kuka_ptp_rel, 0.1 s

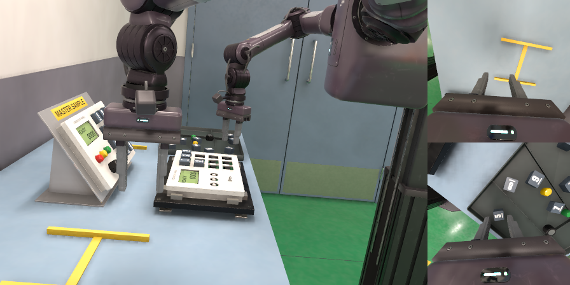R joints 95 69 -121 115 -65 -9 -106, 380 -310 55, 0 0 -100, 86 -50 0, 38. L joints 115 69 -125 103 -76 6 -133, 445 382 150, 0 0 -100, 97 26 0, 46. Torso joints 778. Base. Camera 263 893 378, 14 -95 -27, -98 -17 9

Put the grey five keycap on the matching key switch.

R: PTP_REL {A1 -0.58, A2 -0.27, A3 -0.26, A4 -0.51, A5 0.70, A6 -0.23, A7 -1.29}
